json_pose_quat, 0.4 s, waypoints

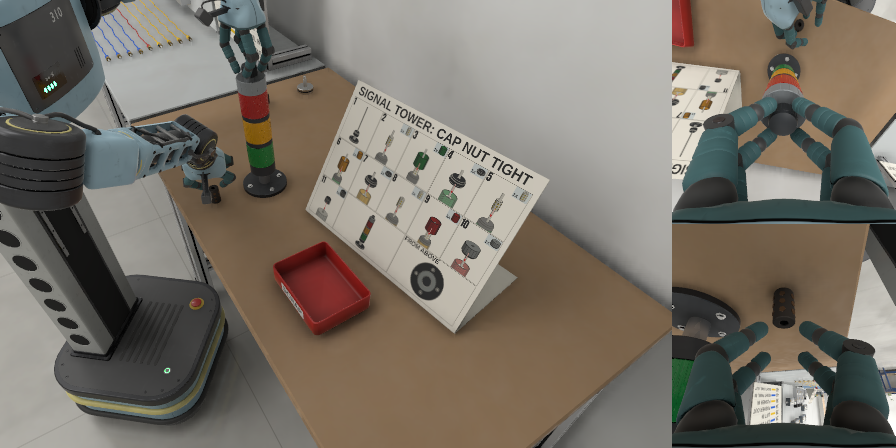R 336 47 60, -19 54 -82, -94 -33 0, 30, tips 18 -23 131, 19 23 131, -19 23 131, -19 -23 131. L 437 110 295, 0 0 -100, -82 57 0, 14, tips 19 15 131, 19 -15 131, -19 -15 131, -19 15 130. Base. Camera 723 -711 691, -10 71 -70, 99 14 0
{"right": {"position": [0.336, 0.047, 0.060], "rotation": [0.173, -0.778, 0.552, 0.246], "gripper": 0.030, "thumb": [0.018, -0.023, 0.131], "index": [0.019, 0.023, 0.131], "middle": [-0.019, 0.023, 0.131], "ring": [-0.019, -0.023, 0.131]}, "left": {"position": [0.437, 0.110, 0.295], "rotation": [0.000, 0.462, -0.887, 0.002], "gripper": 0.014, "thumb": [0.019, 0.015, 0.131], "index": [0.019, -0.015, 0.131], "middle": [-0.019, -0.015, 0.131], "ring": [-0.019, 0.015, 0.130]}, "base": [0.000, 0.000, 0.000]}

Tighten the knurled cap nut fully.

{"right": {"position": [0.336, 0.047, 0.039], "rotation": [0.174, -0.778, 0.552, 0.245], "gripper": 0.017, "thumb": [0.018, -0.016, 0.131], "index": [0.019, 0.015, 0.130], "middle": [-0.019, 0.016, 0.130], "ring": [-0.019, -0.014, 0.130]}, "left": {"position": [0.437, 0.111, 0.295], "rotation": [0.001, 0.841, -0.541, 0.001], "gripper": 0.019, "thumb": [0.019, 0.017, 0.131], "index": [0.019, -0.018, 0.131], "middle": [-0.019, -0.017, 0.131], "ring": [-0.019, 0.017, 0.131]}, "base": [0.000, 0.000, -0.001]}
